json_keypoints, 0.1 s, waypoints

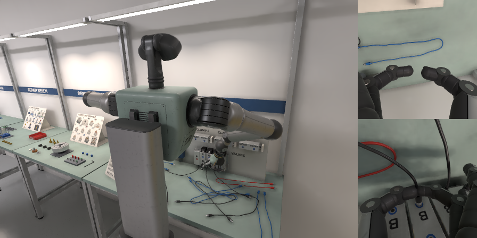R 509 -91 49, 22 27 -94, -11 96 25, 0, tips 0 -8 128, 23 78 145, 0 4 130, -23 78 145. L 457 500 203, 6 -3 -100, 34 94 0, 11, tips 0 15 129, 23 -101 130, 0 -14 131, -23 -101 130. Base. Camera -594 -458 793, 83 47 -31, 48 -88 -5
{"right": {"points": [482.6, -123.9, 161.5, 510.4, -100.6, 46.7, 508.1, -81.4, 51.8], "thumb": [0.0, -7.6, 128.2], "index": [23.0, 77.6, 144.9], "middle": [0.0, 4.1, 129.7], "ring": [-23.0, 77.9, 145.2]}, "left": {"points": [449.3, 503.4, 322.7, 462.4, 515.0, 202.9, 451.8, 485.8, 203.0], "thumb": [0.0, 15.1, 128.8], "index": [23.0, -101.3, 130.4], "middle": [0.0, -13.6, 130.7], "ring": [-23.0, -101.2, 130.5]}, "base": [0.0, 0.0, 0.000]}

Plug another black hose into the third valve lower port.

{"right": {"points": [486.2, -120.2, 165.6, 514.5, -96.7, 50.9, 512.2, -77.5, 56.0], "thumb": [0.0, 3.4, 120.3], "index": [23.0, 77.1, 144.7], "middle": [0.0, -13.7, 116.8]}, "left": {"points": [449.2, 503.7, 322.7, 462.4, 515.7, 202.9, 451.5, 485.7, 203.0], "thumb": [0.0, 15.6, 129.0], "index": [23.0, -102.8, 129.4], "middle": [0.0, -14.1, 130.8], "ring": [-23.0, -103.1, 129.4]}, "base": [0.6, -0.3, 0.000]}
